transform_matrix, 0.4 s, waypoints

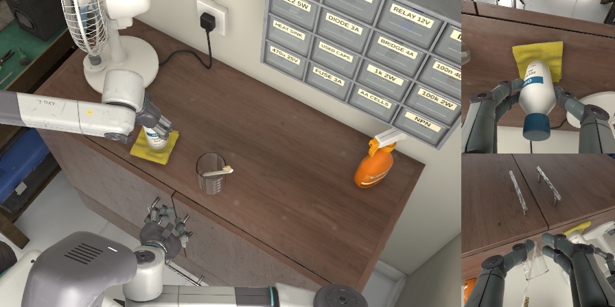R 406 116 855, 68 27 -68, -6 95 32, 11, tips 0 -14 146, 12 14 146, -12 13 147. L 571 288 886, 25 3 -97, -9 100 0, 43, tips 0 31 145, 12 -29 147, -12 -30 147. Camera 118 -215 1950, 41 25 -88, 53 -85 1
right matrix: -0.729 -0.060 0.682 0.406 0.176 0.946 0.271 0.116 -0.662 0.318 -0.679 0.855; gripper: 0.011; thumb: 0.000 -0.014 0.146; index: 0.012 0.014 0.146; middle: -0.012 0.013 0.147
left matrix: -0.963 -0.085 0.255 0.571 -0.081 0.996 0.025 0.288 -0.256 0.004 -0.967 0.886; gripper: 0.043; thumb: 0.000 0.031 0.145; index: 0.012 -0.029 0.147; middle: -0.012 -0.030 0.147

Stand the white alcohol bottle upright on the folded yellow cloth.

right matrix: -0.729 -0.060 0.682 0.406 0.177 0.946 0.272 0.117 -0.662 0.319 -0.679 0.855; thumb: 0.000 -0.015 0.146; index: 0.012 0.013 0.147
left matrix: -0.963 -0.085 0.255 0.570 -0.081 0.996 0.027 0.288 -0.256 0.006 -0.967 0.885; thumb: 0.000 0.032 0.145; middle: -0.012 -0.031 0.147
